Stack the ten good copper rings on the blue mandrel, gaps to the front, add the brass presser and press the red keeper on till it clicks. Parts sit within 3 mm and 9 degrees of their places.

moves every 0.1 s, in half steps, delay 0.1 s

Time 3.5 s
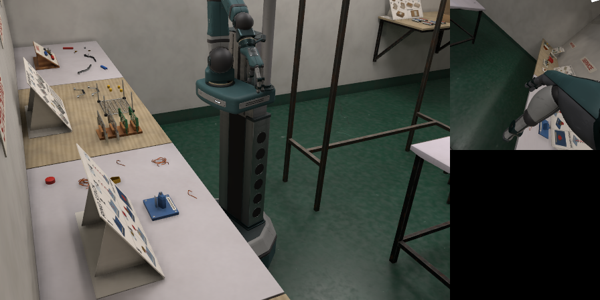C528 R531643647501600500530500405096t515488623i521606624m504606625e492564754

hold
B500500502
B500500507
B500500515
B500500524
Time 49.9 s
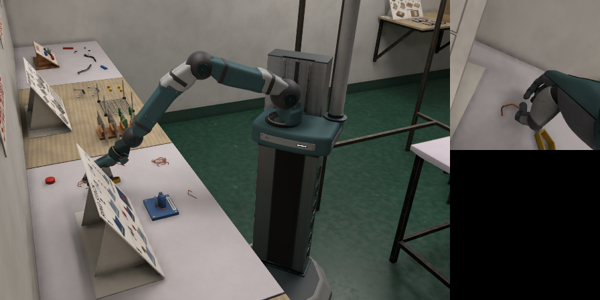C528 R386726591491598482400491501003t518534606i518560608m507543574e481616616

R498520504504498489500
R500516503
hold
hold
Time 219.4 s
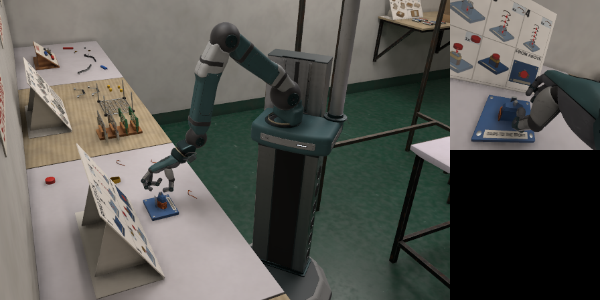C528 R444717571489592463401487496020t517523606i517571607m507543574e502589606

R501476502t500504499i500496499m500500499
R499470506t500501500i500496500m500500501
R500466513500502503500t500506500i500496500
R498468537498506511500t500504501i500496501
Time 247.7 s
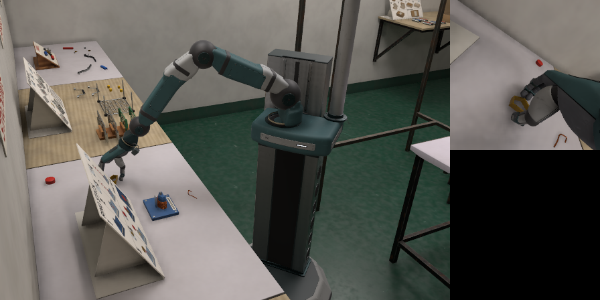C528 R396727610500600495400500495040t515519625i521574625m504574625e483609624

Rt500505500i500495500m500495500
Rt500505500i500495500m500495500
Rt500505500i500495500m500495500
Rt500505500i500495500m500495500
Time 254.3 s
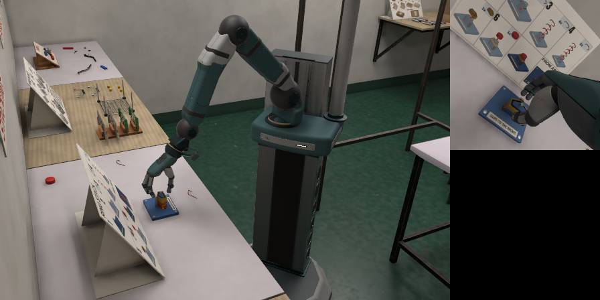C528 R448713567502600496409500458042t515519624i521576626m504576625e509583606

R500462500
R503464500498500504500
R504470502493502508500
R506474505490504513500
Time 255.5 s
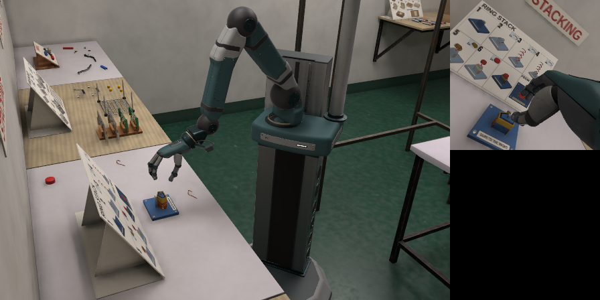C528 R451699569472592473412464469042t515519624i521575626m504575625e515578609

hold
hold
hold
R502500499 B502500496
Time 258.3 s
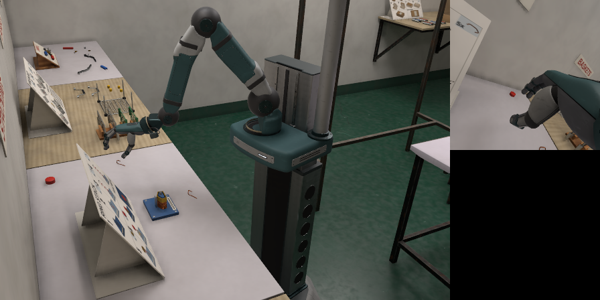C528 R400693604453587484412455514054t515513624i521581626m504581625e484580613

R389520509492506506500
R387526510491506502500
R389534509492506496500
R389538509493506490500
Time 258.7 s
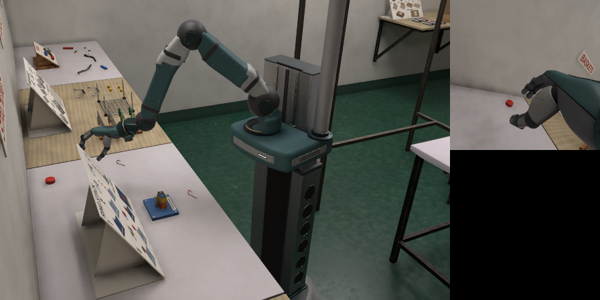C528 R377697605450584481414453521054t515512624i521581626m504581625e473591614

R392542509494506482500
R402542509494506472500
R413542508496504465500
R420540508497504462500
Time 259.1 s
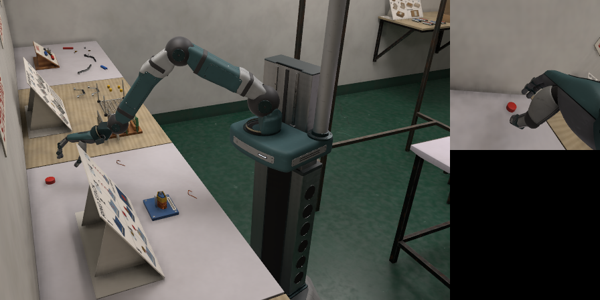C528 R355706606460589479410466526054t515512624i521581626m504581625e463605614

R423542508497504462500
R432542509497504467500
R443540508498504474500
R465538504498504484500
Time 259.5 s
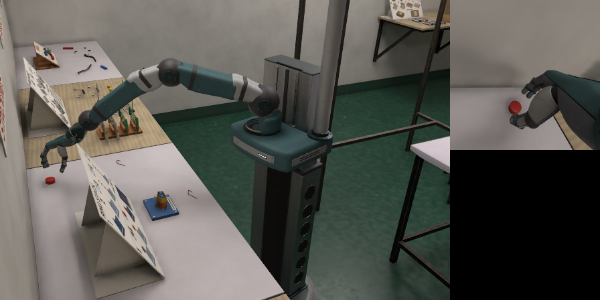C528 R340715607484596477405492529054t515512624i521581626m504581625e454625615

R482536503498502491500
R494522502
R498510501
hold
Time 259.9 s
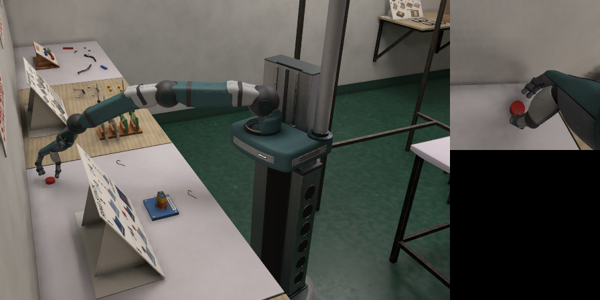C528 R336722608493597476405500531054t515512624i521581626m504581625e452642615

hold
hold
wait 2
R500504500
R498510501
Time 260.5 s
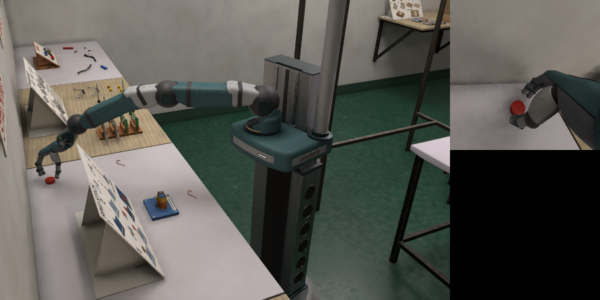C528 R336722608492597476405500531054t515512624i521581626m504581625e452642615

R498516501
R498518501
R500520500
R500516500
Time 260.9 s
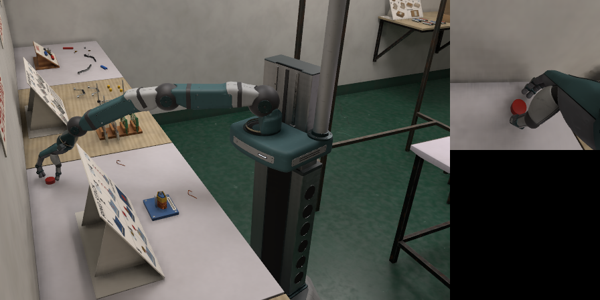C528 R335725608492597476405500531054t515512624i521581626m504581625e451645615

R499508498
hold
hold
Rt500506500i500495500m500495500
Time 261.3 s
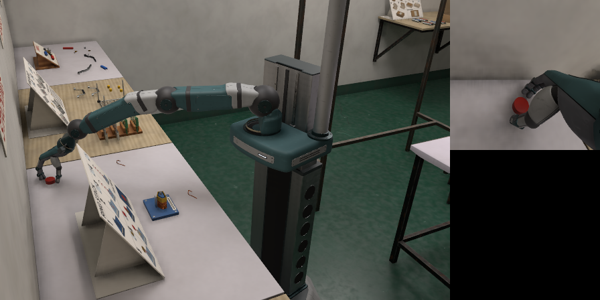C528 R335727608492597476405500531054t515512624i521581626m504581625e451648615

hold
Rt500506500i500495500m500495500
Rt500504500i500494500m500495500
Rt500504500i500494500m500495500
Ri500494500m500495500
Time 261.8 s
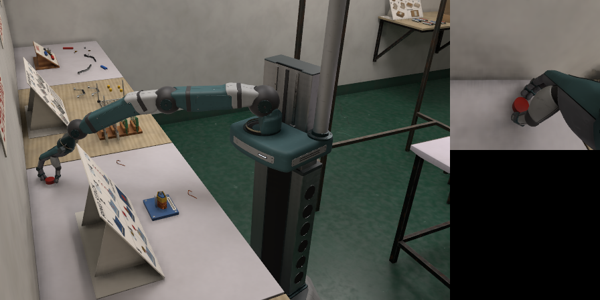C528 R335727608492597476405500531042t515519624i521575626m504575625e451648615

Rt500504500i500494500m500495500
Rt500504500i500494500m500495500
Rt500504500i500494500m500495500
Rt500499500i500499500m500495500
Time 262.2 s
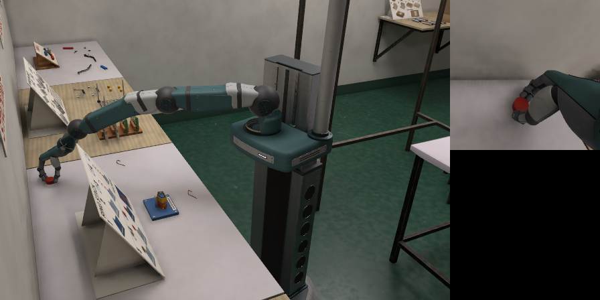C528 R335727608492597476405500531032t515522624i521568626m504569625e451648615

Rt500504499i500496498m500499499
Rt501510498i500493498m500499499
Rt501516497i499491498m500498499
Rm500497499
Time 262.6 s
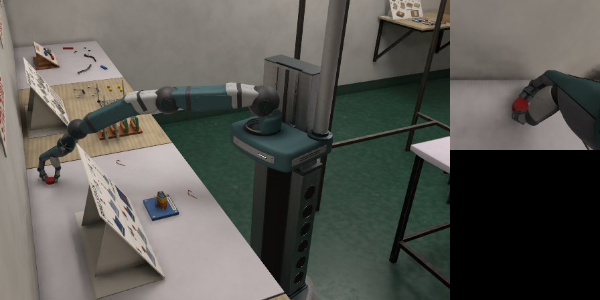C528 R335727608492597476405500531031t515522624i521566625m504567625e451648615

Ri499490498m500496499
hold
Ri500490497
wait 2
R501490502t500510498i499493498m501497499
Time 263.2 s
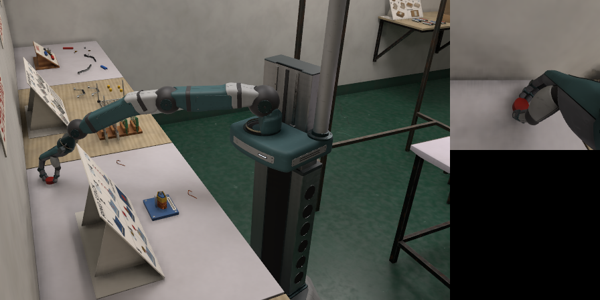C528 R335727608492597476405500531029t515523624i522566626m504567625e451648615

R503478500
R512464496501498504500
R526454491500498510500t501510498
R548452484499498516500
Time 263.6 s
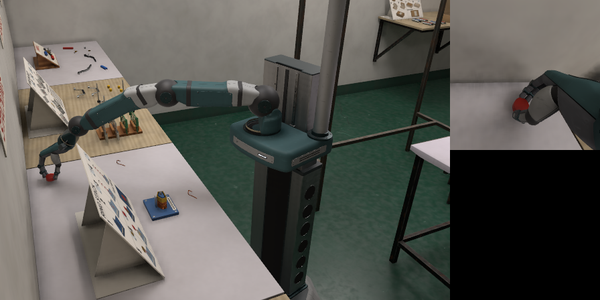C528 R337722607490597477405498530029t515523624i521566626m504568625e452641615

R566458478498496521500
R581464474501496527500
R595466470500494533500t501512498i500492498
R605464466498494534500t501514497i500491498m500496499
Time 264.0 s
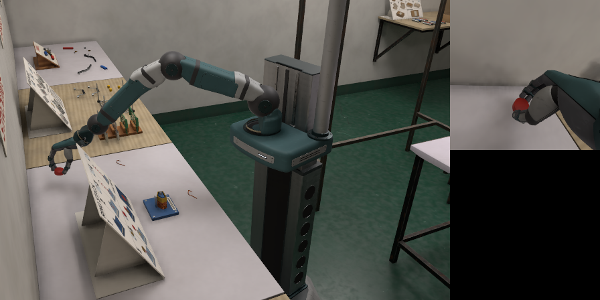C528 R350713603474593476406481528029t515523624i521566626m504568625e457616613

R608462464497494535500
R607466462497494532500
R607472462498492524500i499491497
R607478459498492514500m500495498
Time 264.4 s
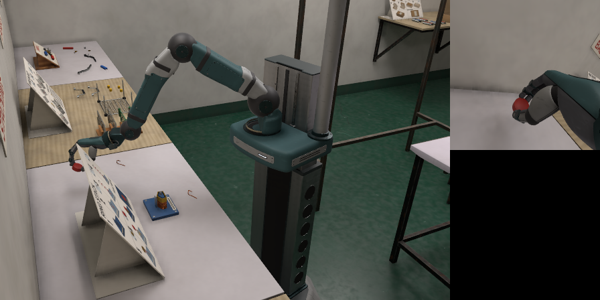C528 R371704596453584473412458525029t515523624i522566626m504568625e466599611

R604484459499490506500
R606488458500490503500
R604490459500490500500
R606490458499488496500
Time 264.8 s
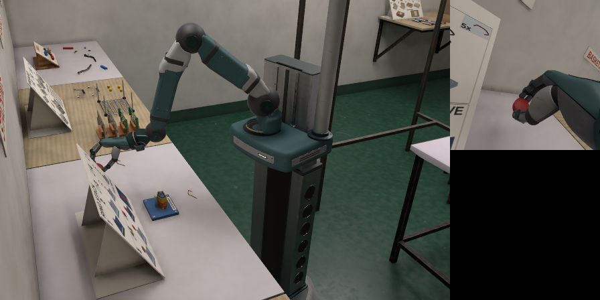C528 R393700589450581470414453519029t515523624i521566625m504567625e474590607

R604492459501488492500
R601496458502486486500
R597502459505486476500
R593508460507486470500
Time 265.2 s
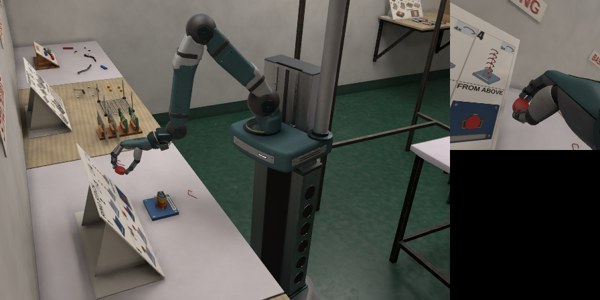C528 R415699581458584467409459511029t515523624i521566625m504567625e482583604

R590512460509486466500
R585514460511484464500
R582514463512484463500
R576514465512484466500
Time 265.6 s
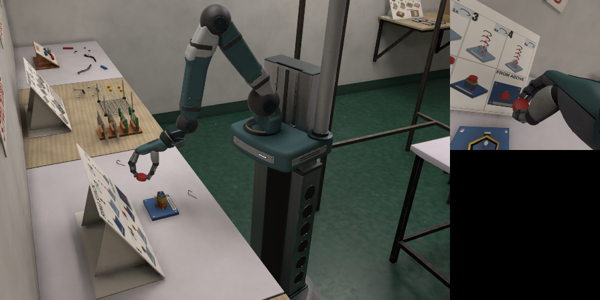C528 R434701574481593469402480499029t515523624i521566625m504567625e494575601

R566516468511486472500
R549522475509490478500
R530528483505494486500
R516524491502496493500
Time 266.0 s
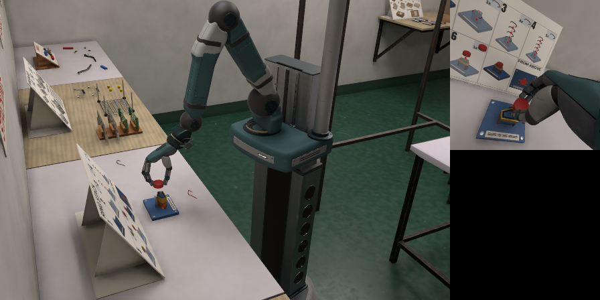C528 R446705569500597475400498490029t515523624i521566625m504567625e500572600

hold
hold
hold
R499500498
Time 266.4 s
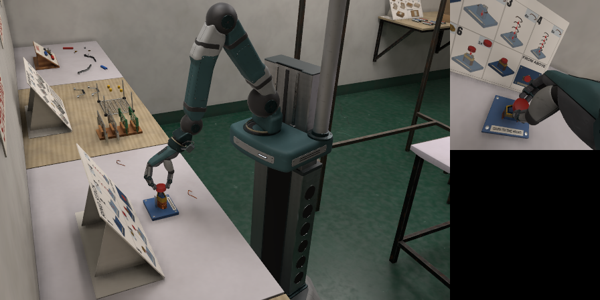C528 R448707568502597476401500489029t515523624i521566625m504567625e498573598

hold
hold
hold
R500504497500498503500
R499510496499496506500
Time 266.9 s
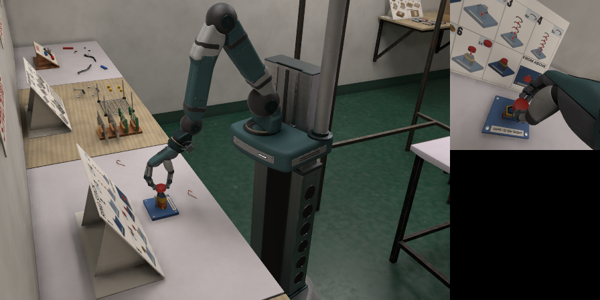C528 R448707568502597476401500489029t515523624i521566625m504567625e498573598

R500512497
R500512500
R500510500
R500510500
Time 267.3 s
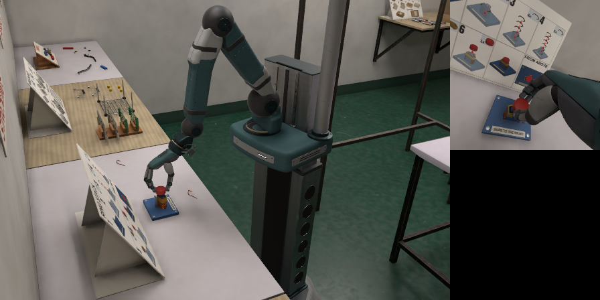C528 R448710567500597476401497487029t515523624i521566625m504567625e496575597

R500508500
R500508500
hold
R500504500t502514496i499492498
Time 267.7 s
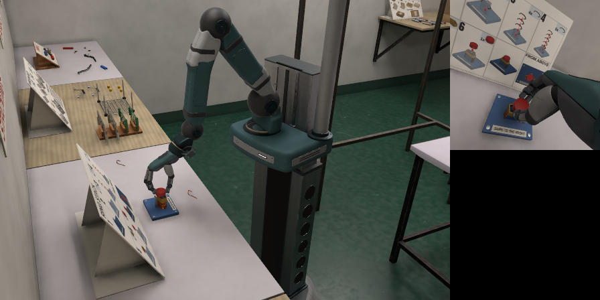C528 R448711567501597476401497487028t515523624i521566625m504567625e494576596

hold
hold
hold
hold
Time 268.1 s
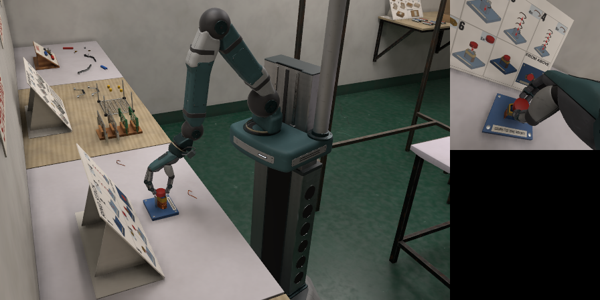C528 R448712567500597476401497487028t516523624i521566625m504567625e493577595

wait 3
Rt500507499i500495499m500498499
Rt500499500i500499500m500499500
Rt500498500i500502500m500502500
Rt500496500i500504500m500504500
Rt500493500i500510500m500509500
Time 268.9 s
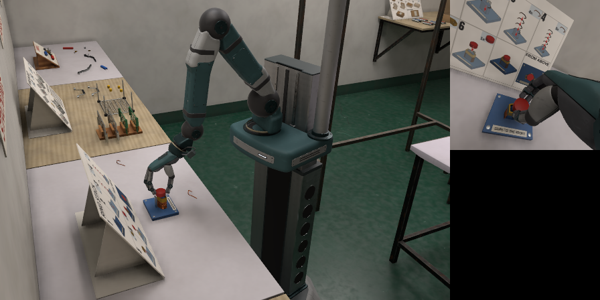C528 R448712567500597475401497487031t515521624i521567626m503568625e493576595

Ri500509500
Rt500498500
Ri500502500m501501500
R500496500
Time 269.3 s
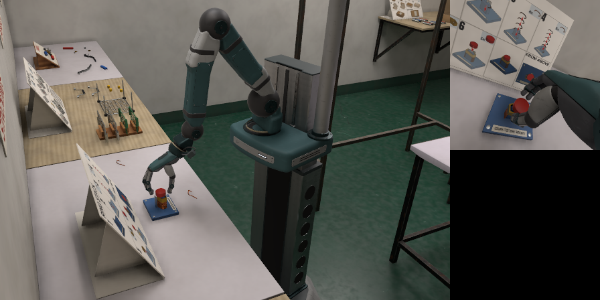C528 R448712567501597476401497487046t515516624i521577626m503577625e493577595

R500490500
R500486500506494501500i500499500
R500488500515480504500
R500492497522472506500
